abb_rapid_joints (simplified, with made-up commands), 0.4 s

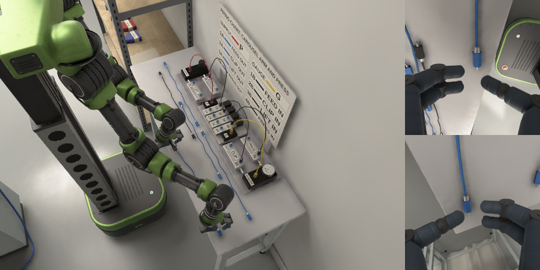R joints 56 15 80 -25 -104 -49, 335 -655 840, 24 -20 -95, 96 -11 27, 21, tips 0 -19 129, 12 18 131, -12 19 131. L joints -62 21 70 20 -110 72, 315 -195 840, 25 18 -95, -96 -3 -26, 21, tips 0 19 129, 12 -18 131, -12 -18 131. Torso joints 691. Base. Camera 113 -953 2105, 23 49 -84, 90 -43 0
T_ROB_R: MoveAbsJ [55.9,14.9,80.0,-24.8,-104.1,-48.8], v10, fine, tool0;
T_ROB_R: g_MoveTo 20.6;
T_ROB_R: Set_thumb [0.0,-19.2,129.3];
T_ROB_R: Set_index [11.5,18.2,130.6];
T_ROB_R: Set_middle [-11.5,18.8,130.6];
T_ROB_L: MoveAbsJ [-61.6,21.5,70.3,19.6,-109.7,71.7], v10, fine, tool0;
T_ROB_L: g_MoveTo 20.6;
T_ROB_L: Set_thumb [0.0,19.4,129.3];
T_ROB_L: Set_index [11.5,-18.4,131.0];
T_ROB_L: Set_middle [-11.5,-18.2,130.6];
Set_torso [691.0];
Set_base [0.0,0.0,0.0];

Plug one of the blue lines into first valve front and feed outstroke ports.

T_ROB_R: MoveAbsJ [55.9,14.9,80.0,-24.7,-104.1,-48.8], v10, fine, tool0;
T_ROB_R: g_MoveTo 20.7;
T_ROB_R: Set_thumb [0.0,-19.7,128.5];
T_ROB_R: Set_index [11.5,18.3,130.5];
T_ROB_R: Set_middle [-11.5,19.3,130.5];
T_ROB_L: g_MoveTo 20.3;
T_ROB_L: Set_thumb [0.0,19.2,129.2];
T_ROB_L: Set_index [11.5,-18.4,131.1];
T_ROB_L: Set_middle [-11.5,-18.8,130.3];
Set_base [0.0,0.2,0.0];
